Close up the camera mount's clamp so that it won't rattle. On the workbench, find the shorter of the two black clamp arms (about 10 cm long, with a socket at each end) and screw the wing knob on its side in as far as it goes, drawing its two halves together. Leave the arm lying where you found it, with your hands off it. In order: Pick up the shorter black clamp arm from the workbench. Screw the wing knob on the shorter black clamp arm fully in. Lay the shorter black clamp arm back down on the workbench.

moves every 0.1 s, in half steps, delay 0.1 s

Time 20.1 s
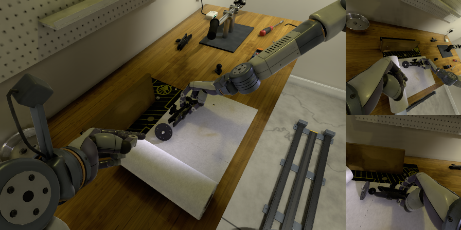C549 R504627368452584476437485576022t516527624i524564625m507565625r490543556l478542551e613552380 L478575301576550542564453439000t521456580i517452624m506456575r490460566l478461560e485599215

R499516498492490506500e496502499
R501526498490488508500e494500498
R502524499493492504500e490498497
R502518499e490498497
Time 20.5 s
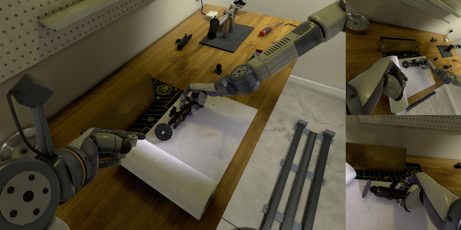C549 R503630368451582470433486573022t516527624i524564625m507565625r490543556l478542551e613552380 L478575301576550542564453439000t521456580i517452624m506456575r490460566l478461560e485600215

R501510498498500499500
R500506500
hold
hold
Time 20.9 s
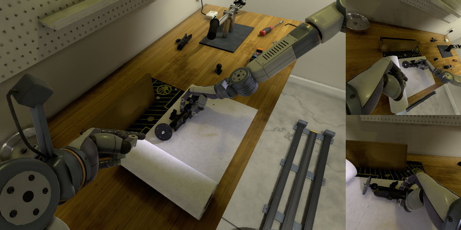C549 R504633368451581468432488572022t516527624i524564625m507565625r490543556l478542551e611552379 L478575301576550542564453439000t521456580i517452624m506456575r490460566l478461560e485599215

hold
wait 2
Rt502521493i497488496m500493497
Rt500504499i500498499m500499499
Rt500498500i500502500m500502500
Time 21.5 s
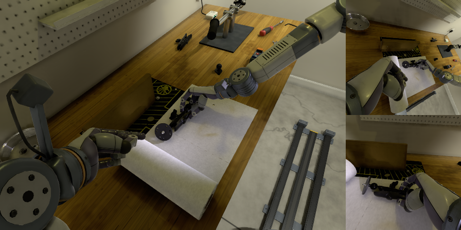C549 R504633368451581468432488572024t516526624i524565625m507565625r490543556l478542551e611552379 L478575301576550542564453439000t521456580i517452624m506456575r490460566l478461560e485599215

Rt500496500i501503500m500504500
Rt500493500i500507500m500507500r500499501l500499501
Rt500491500i500512500m500512500r500499502
Rt500492500i499511500r500498506l501498505
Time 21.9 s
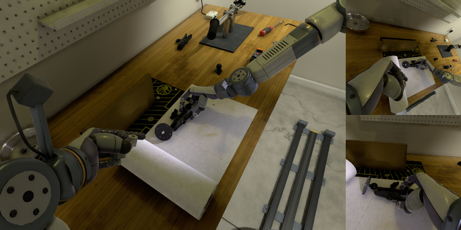C549 R504633368451581468432488572036t516520624i525570625m507571625r490543556l478541551e611552379 L478575301576550542564453439000t521456580i517452624m506456575r490460566l478461560e485599215

Rt500497500i499505500m500505500r500499504l501499504
Rm500499500r501497504l501499506
Rr500499505
R504496501l501499504
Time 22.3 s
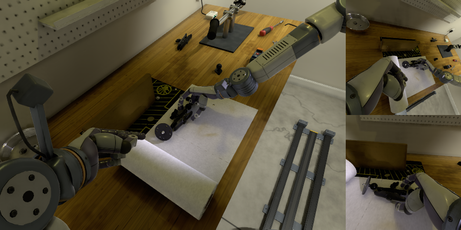C549 R504633368451581468432487572048t516515624i524578625m507578625r490540562l478540557e611552379 L478575301576550542564453439000t521456580i517452624m506456575r490460566l478461560e485599215

R511488505501500502500t499501500l500500502
R518474509
R524462511r500500501e537482502
R531450508e546470498
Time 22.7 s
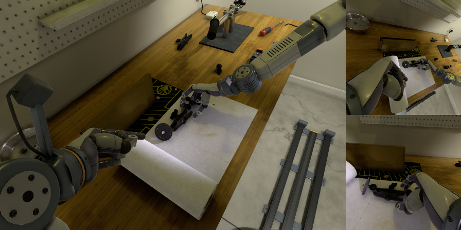C549 R506629369450581469432486572047t515516624i524578625m507577625r490540565l478539560e615551380 L478575301576550542564453439000t521456580i517452624m506456575r490460566l478461560e485600215

R541438503e552456492
R547426496e561444483
R550420491e566444479
R552422492e564438472
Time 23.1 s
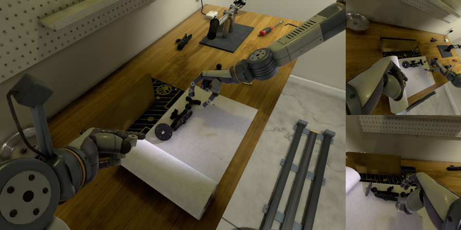C549 R516613369450581469432486572047t515516624i524577625m507577625r490540566l478539560e629540377 L478575301576550542564453439000t521456580i517452624m506456575r490460566l478461560e485600215

R554420492e561428461
R545432494e548434459
R524464496e524460473
Re505484489
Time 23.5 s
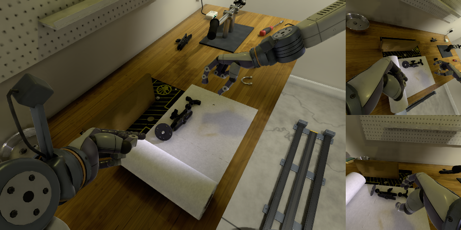C549 R525600368450581469432486572047t515516624i524577625m507577625r490540566l478539560e639530371 L478575301576550542564453439000t521456580i517452624m506456575r490460566l478461560e485599215

hold
hold
hold
hold
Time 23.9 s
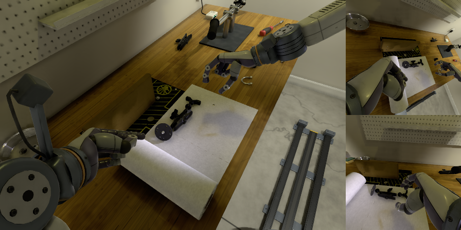C549 R525600368450581468432486572047t515516624i524577625m507577625r490540566l478539560e639528370 L478575301576550542564453439000t521456580i517452624m506456575r490460566l478461560e485599215

hold
hold
hold
hold
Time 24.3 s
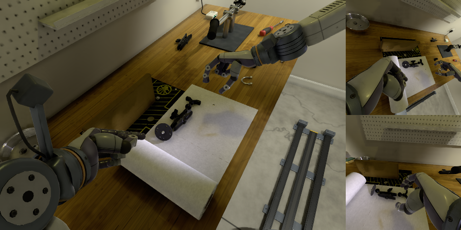C549 R525600368450581469432486572047t515516624i524577625m507577625r490540566l478539560e639528370 L478575301576550542564453439000t521456580i517452624m506456575r490460566l478461560e485599215

hold
hold
hold
R500500500
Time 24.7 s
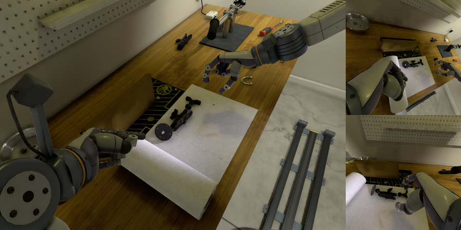C549 R525600368450581469432486572047t515516624i524577625m507577625r490540566l478539560e639528370 L478575301576550542564453439000t521456580i517452624m506456575r490460566l478461560e485599215

hold
hold
hold
hold
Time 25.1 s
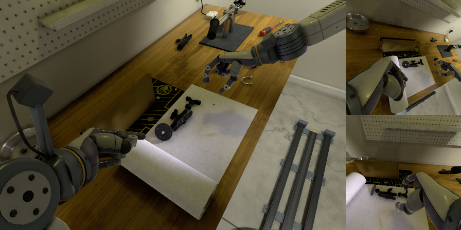C549 R525600368450581469432486572047t515516624i524577625m507577625r490540566l478539560e639528370 L478575301576550542564453439000t521456580i517452624m506456575r490460566l478461560e485599215

done
